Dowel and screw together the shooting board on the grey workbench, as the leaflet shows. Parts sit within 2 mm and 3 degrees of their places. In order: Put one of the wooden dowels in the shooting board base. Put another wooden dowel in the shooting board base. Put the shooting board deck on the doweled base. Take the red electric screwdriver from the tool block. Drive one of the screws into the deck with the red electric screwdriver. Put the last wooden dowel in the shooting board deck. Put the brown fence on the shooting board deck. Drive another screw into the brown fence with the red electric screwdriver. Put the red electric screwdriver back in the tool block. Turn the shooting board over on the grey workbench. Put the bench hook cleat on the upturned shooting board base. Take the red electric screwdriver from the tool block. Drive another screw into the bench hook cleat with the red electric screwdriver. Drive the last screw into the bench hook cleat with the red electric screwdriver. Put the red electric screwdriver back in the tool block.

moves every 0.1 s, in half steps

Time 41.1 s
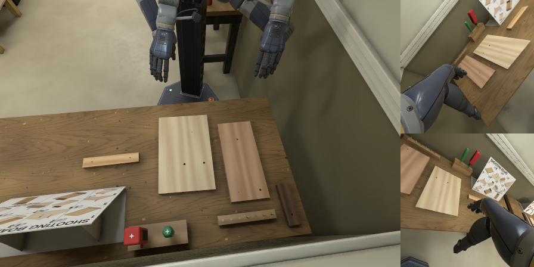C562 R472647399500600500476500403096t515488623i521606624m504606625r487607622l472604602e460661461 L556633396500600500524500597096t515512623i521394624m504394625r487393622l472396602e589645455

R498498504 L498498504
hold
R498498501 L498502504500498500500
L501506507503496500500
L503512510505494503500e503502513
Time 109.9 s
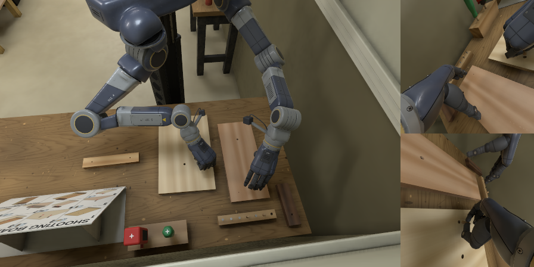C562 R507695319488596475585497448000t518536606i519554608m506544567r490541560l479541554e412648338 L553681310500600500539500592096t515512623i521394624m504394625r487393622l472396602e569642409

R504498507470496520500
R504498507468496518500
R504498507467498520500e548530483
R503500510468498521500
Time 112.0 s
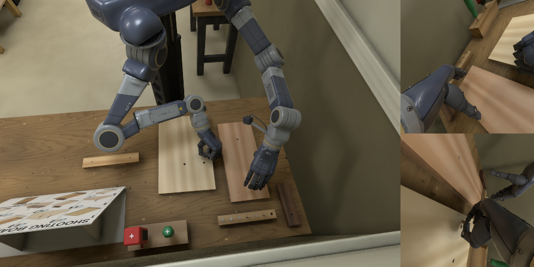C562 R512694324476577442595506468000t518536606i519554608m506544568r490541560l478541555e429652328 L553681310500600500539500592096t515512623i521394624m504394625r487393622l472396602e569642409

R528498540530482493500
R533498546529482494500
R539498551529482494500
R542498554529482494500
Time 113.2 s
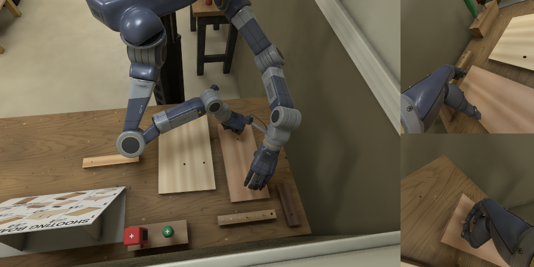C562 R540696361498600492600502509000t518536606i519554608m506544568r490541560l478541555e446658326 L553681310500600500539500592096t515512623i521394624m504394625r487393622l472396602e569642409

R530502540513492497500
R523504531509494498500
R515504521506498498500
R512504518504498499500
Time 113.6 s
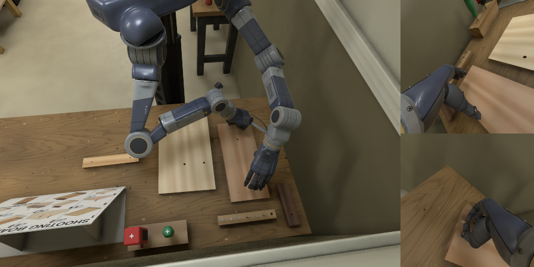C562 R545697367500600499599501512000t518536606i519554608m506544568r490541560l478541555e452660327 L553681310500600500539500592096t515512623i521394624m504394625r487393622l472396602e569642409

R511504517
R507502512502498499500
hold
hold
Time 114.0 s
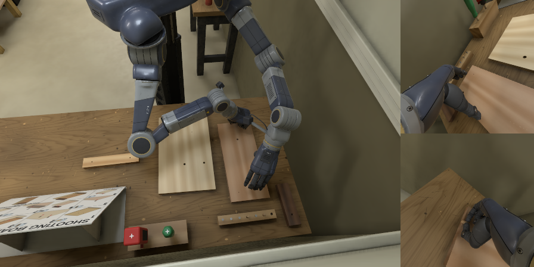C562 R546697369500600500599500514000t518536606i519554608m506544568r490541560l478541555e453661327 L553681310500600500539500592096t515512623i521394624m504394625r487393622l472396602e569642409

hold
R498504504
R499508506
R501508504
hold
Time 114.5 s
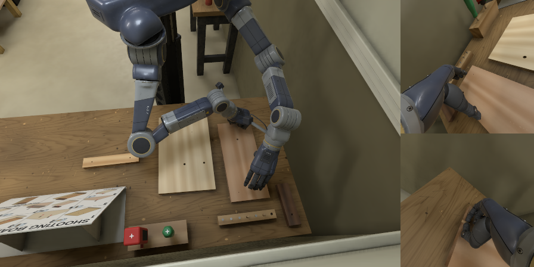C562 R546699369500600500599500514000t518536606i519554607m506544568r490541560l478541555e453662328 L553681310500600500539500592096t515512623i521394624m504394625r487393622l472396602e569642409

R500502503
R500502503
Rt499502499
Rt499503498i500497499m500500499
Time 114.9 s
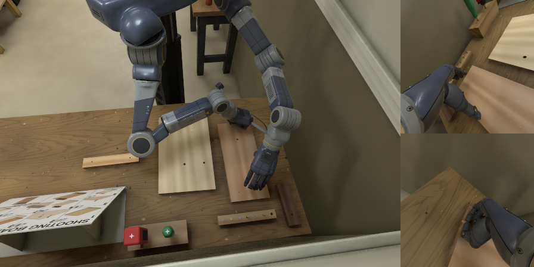C562 R546699369500600500599500514000t518536606i519554607m506544568r490541560l478541555e453662328 L553681310500600500539500592096t515512623i521394624m504394625r487393622l472396602e569642409

Rt500502499
Rt500501500i500499500m500500499
Rt501499501i500501500m500500501
Rt501498500i500502500m500500501
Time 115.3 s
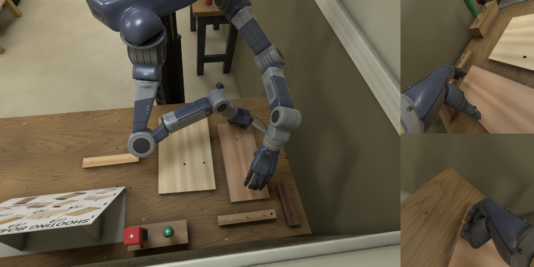C562 R546699369500600500599500514000t518536606i519554608m506544567r490541560l478541555e453662328 L553681310500600500539500592096t515512623i521394624m504394625r487393622l472396602e569642409

Rt501496501i500504500
Rt500495501i499505500
R500498503t500493501i499509500m500500502r500500502l500500502
Rt499496500r500498503l501499503
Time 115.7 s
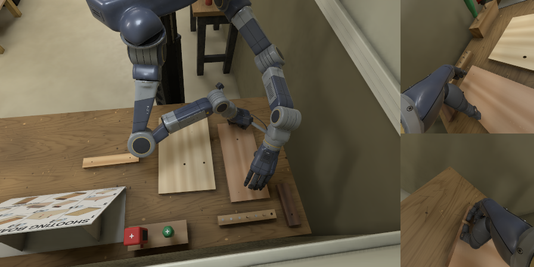C562 R546699369500600500599500514006t518531607i518560608m506544568r490541560l478541555e453662328 L553681310500600500539500592096t515512623i521394624m504394625r487393622l472396602e569642409

Rm500501503r500498503l501498503
Rm500500504r500499503l500499503
Rm500500504
R500498503l500500501
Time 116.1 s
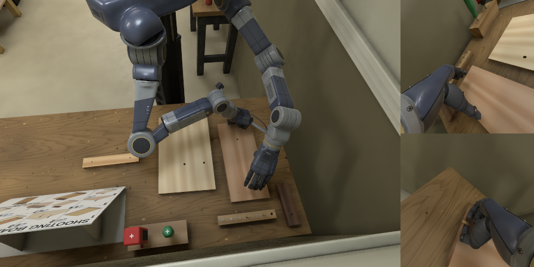C562 R546699369500600500599500514010t518529607i518565608m506544573r490540564l478539559e453662328 L553681310500600500539500592096t515512623i521394624m504394625r487393622l472396602e569642409

R500496503r500501501
R500492503r500501501e506492492
R500490503
R500488503r500500501
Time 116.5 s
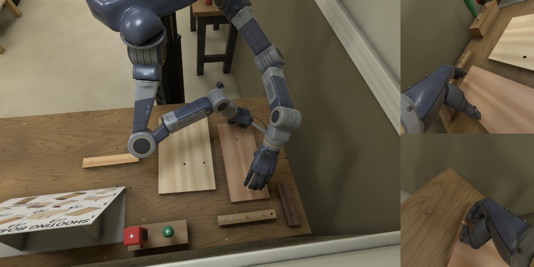C562 R546698369500600500599500514010t518529607i518565608m506544574r490540565l479539559e454661327 L553682310500600500539500592096t515512623i521394624m504394625r487393622l472396602e569642409

R500486503
R498490504
hold
hold
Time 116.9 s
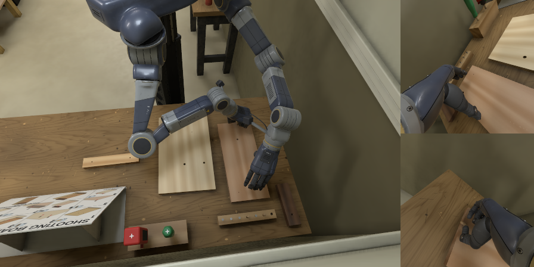C562 R546696369500600500599500514010t518529607i518565608m506544574r490540566l479539559e454660326 L553681310500600500539500592096t515512623i521394624m504394625r487393622l472396602e569642409

hold
R499500506486500499500
R499500508471500496500
R499502508466500497500
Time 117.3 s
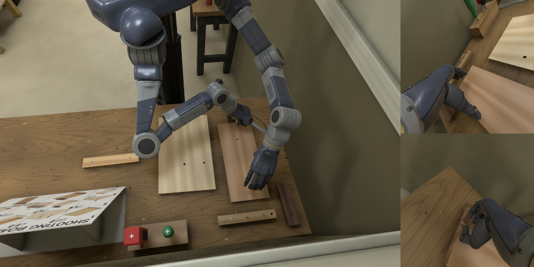C562 R546696370502599486599500514010t518529607i518565608m506544574r490540566l479539559e457661326 L553681310500600500539500592096t515512623i521394624m504394625r487393622l472396602e569642409

R499502508466500497500
R500502510465500495500
R499502508465502495500
R499504508465500495500
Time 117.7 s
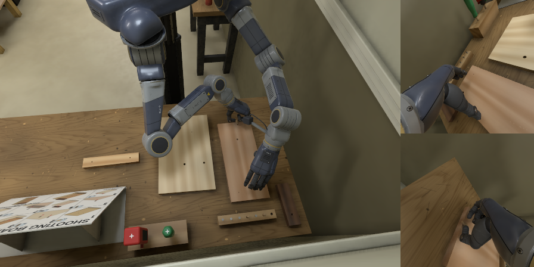C562 R546696370505593464599500513010t518529607i518565608m506544574r490540566l479539559e466662328 L553681310500600500539500592096t515512623i521394624m504394625r487393622l472396602e569642409

R499504508466500497500
R499504508466500497500
R499504508466500497500
R499504508465500495500
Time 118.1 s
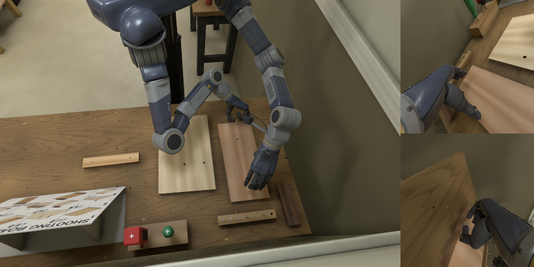C562 R546697370507581442599500513010t518529607i518565608m506544574r490540566l479539559e475664331 L553681310500600500539500592096t515512623i521394624m504394625r487393622l472396602e569642409

R499504508465500495500
R498506507466500497500
R498506507469500497500e538500518
R500508503482500497500e523496509
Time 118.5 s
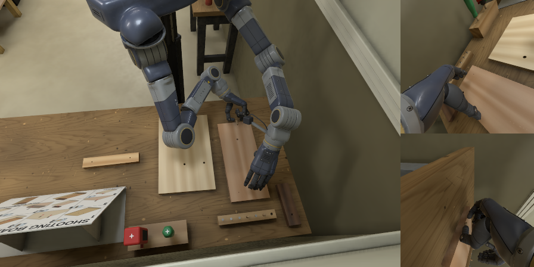C562 R546698371510562422599500513010t518529607i518565608m506544574r490540566l479539559e484665336 L553681310500600500539500592096t515512623i521394624m504394625r487393622l472396602e569642409

R500508497493500498500
R500506497
hold
hold
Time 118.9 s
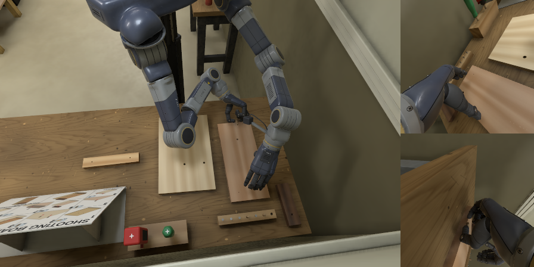C562 R546699370510561421599500513010t518529607i518565608m506544574r490540566l479539559e485664336 L553681310500600500539500592096t515512623i521394624m504394625r487393622l472396602e569642409

hold
hold
R497498500
R499498498
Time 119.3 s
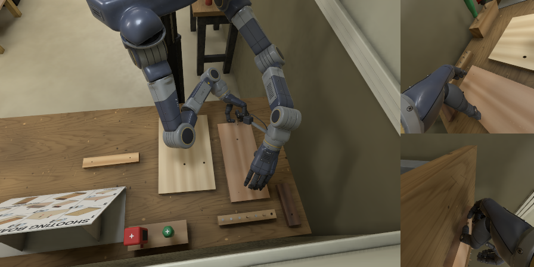C562 R546699370511561422599500513010t518529607i518565608m506544574r490540566l479539559e484664335 L553681310500600500539500592096t515512623i521394624m504394625r487393622l472396602e569642409

hold
hold
Rt500505500i500496500
Ri500495500
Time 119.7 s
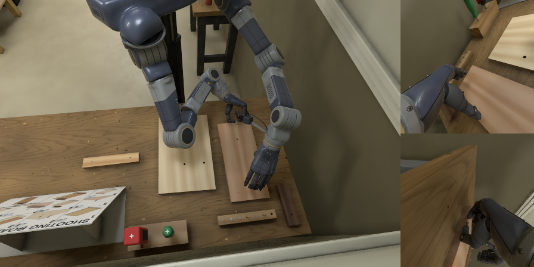C562 R546699370510561422599500513010t518529607i518564608m506544574r490540566l479539559e484664335 L553681310500600500539500592096t515512623i521394624m504394625r487393622l472396602e569642409

hold
Ri501495500
Ri501495500
Rt500502500i501495500
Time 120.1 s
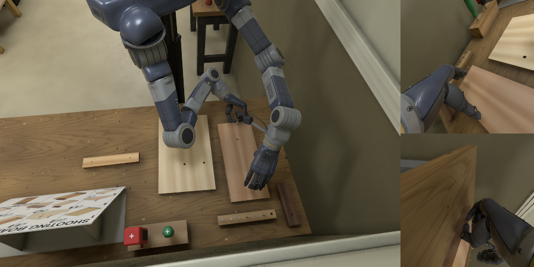C562 R546699370510561422599500513002t518534606i519558608m506544574r490540566l479539559e484664335 L553681310500600500539500592096t515512623i521394624m504394625r487393622l472396602e569642409

Rt499503500i500495500
Ri500495500
Rt500499500i499500500
Rt501501498i501498498m500500499r500500499
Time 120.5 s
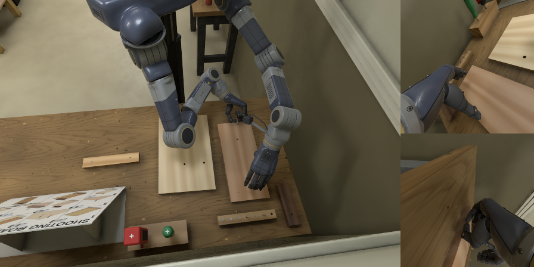C562 R546699370511561422599500513000t517535607i519555608m506544574r490540566l479539559e484664335 L553681310500600500539500592096t515512623i521394624m504394625r487393622l472396602e569642409

R498498501t501503498i501497498m500500497r500500497l500500497
R498494501l501500497
R498488504504502499500m500500497r500500497
R498486501510504497500t500504499i500496499m500500497r500500497l501501498
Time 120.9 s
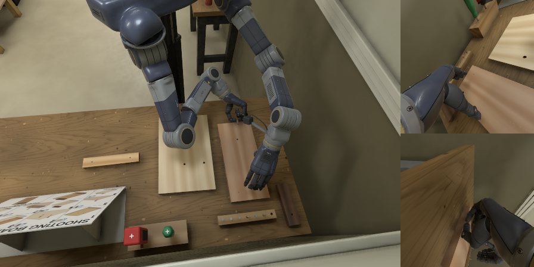C562 R546697370510563423599499512000t518536606i519554608m506544571r490540563l479539556e484664335 L553681310500600500539500592096t515512623i521394624m504394625r487393622l472396602e569642409

R492486494516508494500t500503499i500497499m500500497l500500498
R487488485522510492500t500502499i500498499m500500497r500500497l500501498
R484488477527512488500r500501498
R480488473529514489500
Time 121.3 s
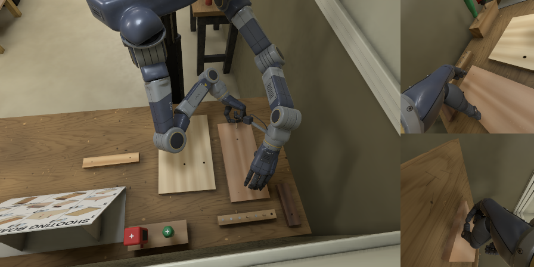C562 R543695366509575435600491503000t518537605i519552607m506544567r490541560l479540554e476664332 L553681310500600500539500592096t515512623i521394624m504394625r487393622l472396602e569642409

R476488468532514489500i500498500r500501500
R472486466532514489500t500501500i500499500m500500501
R471486462531516487500t500501500
R470486460531516487500t500502500i500498499
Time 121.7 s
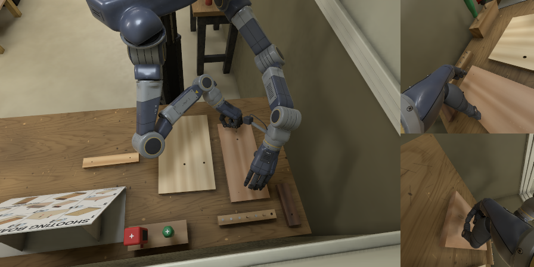C562 R538693358510588454598483488000t518538605i519551607m506544568r490541560l479540554e459660326 L553681310500600500539500592096t515512623i521394624m504394625r487393622l472396602e569642409

R468490459532514489500t500502500m500500499
R464496457532514489500t500503499i501497498r499501499l500500499
R463498455532514489500t500503499m500501498r499501498l500501499
R463498455532514489500m500501498e397444507
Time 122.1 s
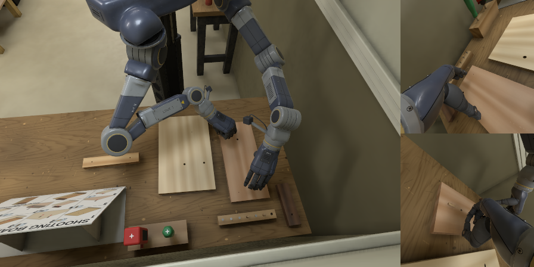C562 R530692349514596476594480473000t518539605i520551607m506544566r490542559l479541553e435650324 L553682310500600500539500592096t515512623i521394624m504394625r487393622l472396602e569642409

R463498452531516487500i500497499r500501498l500501499e403440515
R465498454531516487500e411438524
R465498454532514489500m500500499e424438527
R466500456532514489500t500503499e437436524
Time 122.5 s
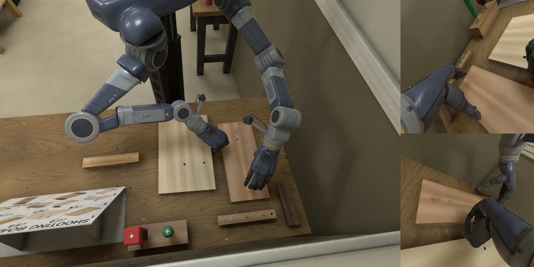C562 R523693339521598498588480458000t518539605i519550607m507545565r490543558l478541552e415637328 L553682310500600500539500592096t515512623i521394624m504394625r487393622l472396602e570642409

R469500456532514489500e451434520
R469498456531514487500e463428512
R467500460531514487500e475428505
R468504464532514489500
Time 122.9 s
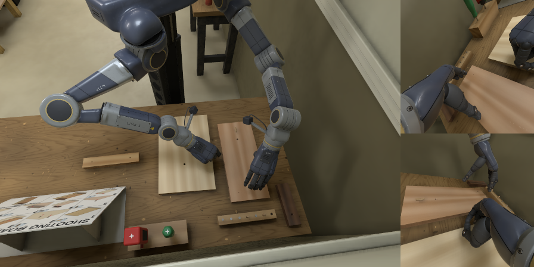C562 R516693330530593519581485444000t517539606i519550607m507545564r490543558l478541552e406622332 L553682310500600500539500592096t515512623i521394624m504394625r487393622l472396602e570642409

R472504466532514489500
R477506469531514487500
R480508475529514489500
R483506480525512490500
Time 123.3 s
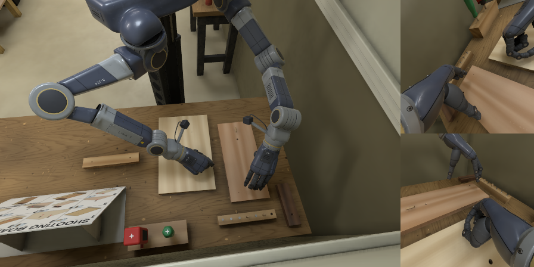C562 R511694324541584536574493433000t517539606i519550607m507545564r490543558l478541552e409607328 L553681310500600500539500592096t515512623i521394624m504394625r487393622l472396602e570642409

R490504488519510492500
R492504494515506496500
R496502498
hold
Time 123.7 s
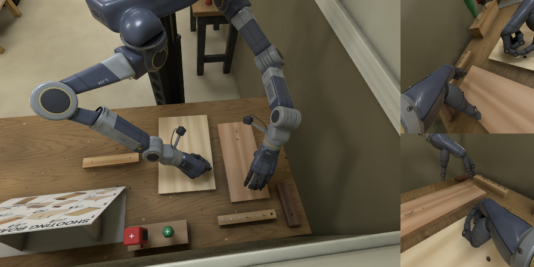C562 R510695322545579542571497430000t517539606i519550607m507545564r490543558l478541552e413602326 L553681310500600500539500592096t515512623i521394624m504394625r487393622l472396602e570643409

R500498503500502500500
hold
hold
hold
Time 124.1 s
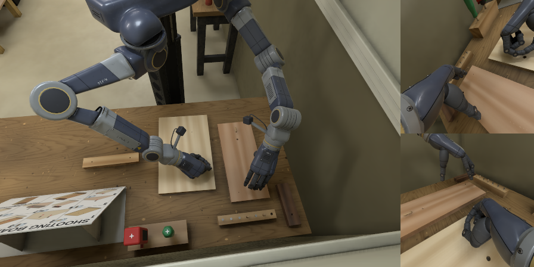C562 R510694322545579541570497429000t517539606i519550607m507545564r490543558l478541552e413602326 L553681310500600500539500592096t515512623i521394624m504394625r487393622l472396602e570643409

Re494510502
Re488518507
R500500503e486518509
Re492516506
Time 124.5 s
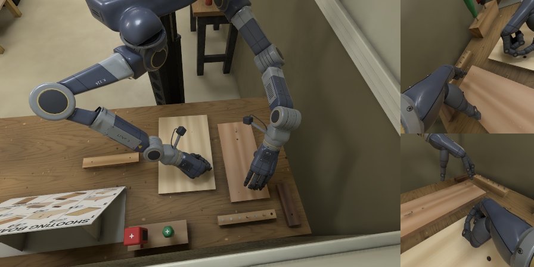C562 R510695322545579542570497429000t517539606i519550607m507545564r490543558l478541552e410605328 L553682310500600500539500592096t515512623i521394624m504394625r487393622l472396602e569642409

Re494512505
Re492514506
hold
Re492512506
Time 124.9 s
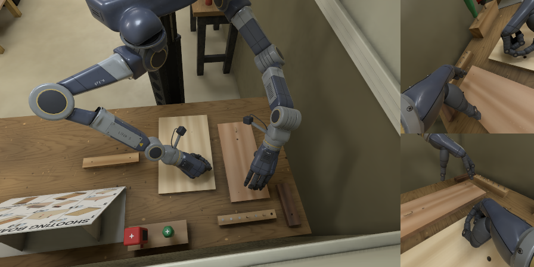C562 R510695322545579542570497429000t517539606i519550607m507545564r490543558l478541552e408608329 L553681310500600500539500592096t515512623i521394624m504394625r487393622l472396602e570642409

hold
Re492512506
hold
Re492514506
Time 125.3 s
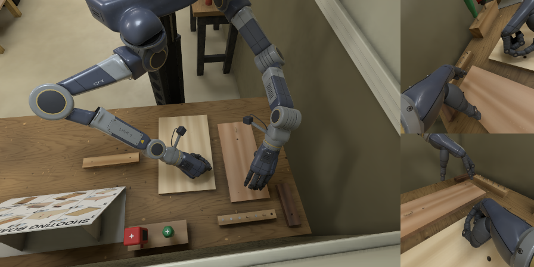C562 R510695322545579541570497429000t517539606i519550607m507545564r490543558l478541552e407610331 L553681310500600500539500592096t515512623i521394624m504394625r487393622l472396602e570642409

R499494506500496500500 L501498504497502500500
R500486513498490501500t500498500i499503500m500499503r500500502l501499502 L502494506494504499500
R508482522497482503500t500493501i498511501m500499504r500498506l500499503 L503488510489506499500
R525486536497474503500t500490502i498514500m500499508r500499504l501498506 L507482515480508498500
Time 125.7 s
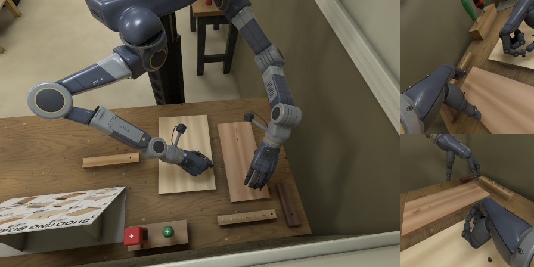C562 R511692325540580545577497437000t517536606i519556608m507544568r490541561l479540555e407608330 L553680311501600494543505590096t515512623i521394624m504394625r487393622l472396602e571644411

R541492546496470501500e543494461 L510478518477510498500
R549496550494468502500t500495500m500500505r500500502l500499504e554496455 L509478521475512498500
R551498549495466504500i500502500 L507476521472514497500
R551498546495464504500m500500502r500500502 L509474521472514497500
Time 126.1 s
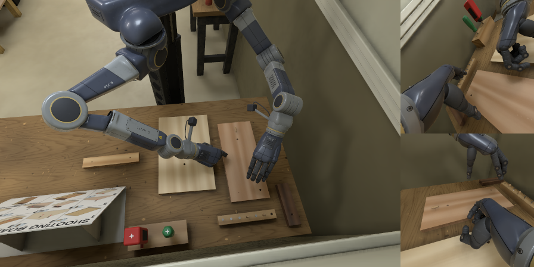C562 R521692336526582551591497458010t517529607i518565607m507543574r490541564l478539559e419606321 L555675314502596473552522583096t515512623i521394624m504394625r487393622l472396602e575651421

R550498547495466504500r500500502 L509476521473514496500
R552496548495466504500 L509478521473514496500
R552498548496466501500 L511480522472516497500
R550500547496466501500r500499501 L513482523473516499500
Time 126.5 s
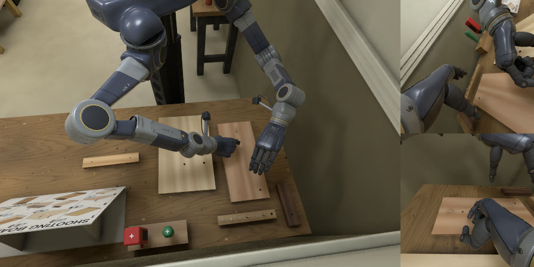C562 R531692345512584553598498481010t517529606i518565607m507543575r490541565l478539560e438603312 L558670317501590456560535572096t515512623i521394624m504394625r487393622l472396602e576658429

R545502545495468504500 L513486525475514498500
R543504542495472504500 L514492527473514496500
R535506539497478503500e563510492 L516496526475512498500
R527510535500486500500e545518494 L515496524477512498500
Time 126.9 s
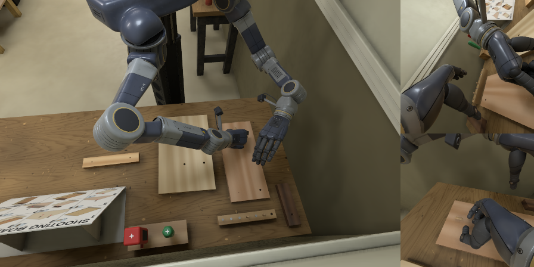C562 R541693355498586551600500504010t517529606i518565607m507543575r490540566l478539560e455603309 L561668322497578437568547556096t515512623i521394624m504394625r487393622l472396602e574665437

R521514532e539516497 L511498520480510498500
R516516528e532514497 L509500514486506499500
R511514522497500500500e523514499 L506500511492504499500
R505508512e513508500
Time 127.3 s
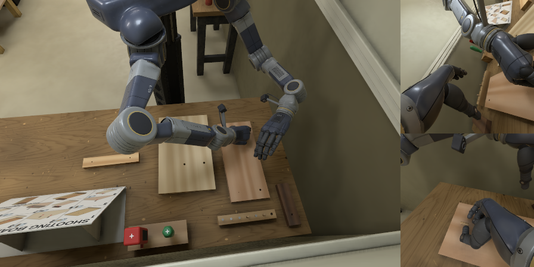C562 R544697360497586551600500505010t517529606i518565607m507543575r490540566l478539560e462606309 L563668324495572430571551548096t515512623i521394624m504394625r487393622l472396602e572668441

R501502504500500500500e504502499
hold
hold
hold
hold
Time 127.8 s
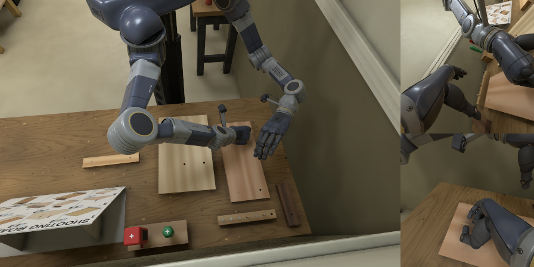C562 R544697360497586551600500505010t517529606i518565607m507543575r490540566l478539560e463606309 L563668324495572431571551548096t515512623i521394624m504394625r487393622l472396602e571668441

L498498501
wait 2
R500504503
R499510506
R499512506
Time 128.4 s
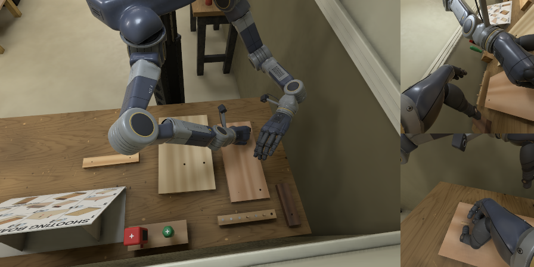C562 R544698360497586551600500505010t517529606i518565607m507543575r490540566l478539560e463607309 L563668324495572431571551548096t515512623i521394624m504394625r487393622l472396602e571668441

R500508503
hold
hold
R500500503
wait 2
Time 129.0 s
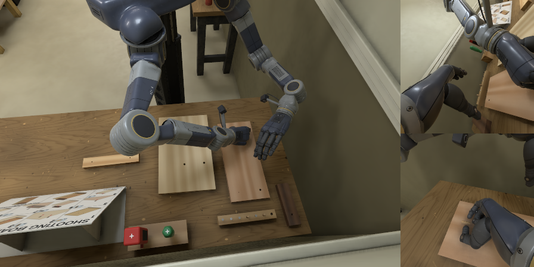C562 R544699361497586551600500505010t518529606i518565607m507543575r490540566l478539560e463608309 L563668324495572431571551548096t515512623i521394624m504394625r487393622l472396602e571668441

R498500501
R498502501
hold
R500502503
hold
Rt500500501
hold
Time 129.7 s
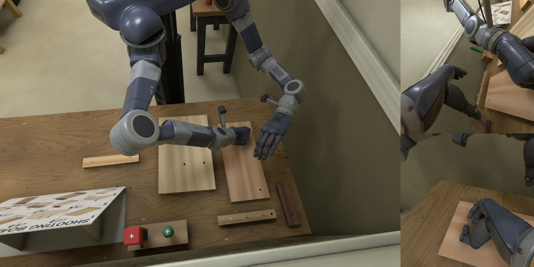C562 R544699361497586551600500505010t518529606i518565607m507543575r490540566l478539560e463608309 L563668324495572431571551548096t515512623i521394624m504394625r487393622l472396602e571668441

Ri499500501
Rt499501501
hold
Rt499504500i500496500
Rt500505500i501495500
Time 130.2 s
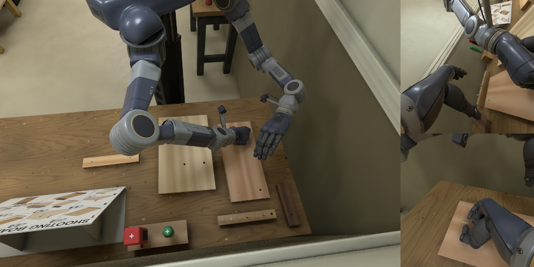C562 R544699361497586551600500505009t518530607i517565608m507543575r490540566l478539560e463608309 L563668324495572431571551548096t515512623i521394624m504394625r487393622l472396602e571668441

R500502503
R498500501i501495500
Ri500495500
Rt499501500i500495500
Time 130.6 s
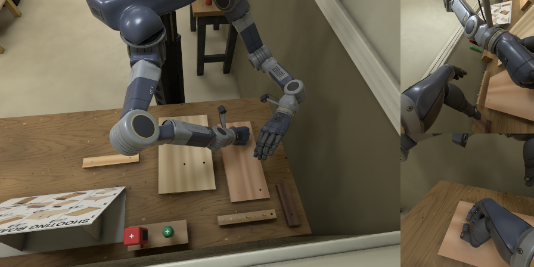C562 R544699360497586551600500505002t518534607i519559608m507543575r490540566l478539560e463608308 L563668324495572431571551548096t515512623i521394624m504394625r487393622l472396602e571668441

R500500503t499502500i500495500
Rt499503500i500495500
R500502503t499503500
Rt499500499i500499499
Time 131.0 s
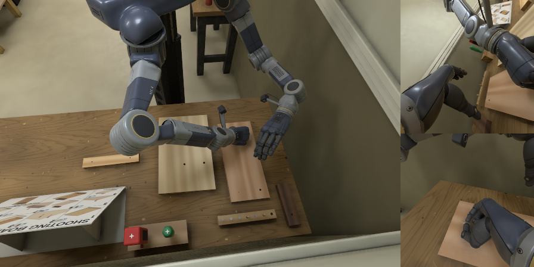C562 R544699361497586551600500505000t518535607i519554608m507543575r490540566l478539560e463608308 L563668324495572431571551548096t515512623i521394624m504394625r487393622l472396602e571668441

Rt500502498i501498498m500500498r500500498l501500499
Rt500503498i501497498m500500497r500500497l501500497
Ri501496498
R500498503m500500497r500500497
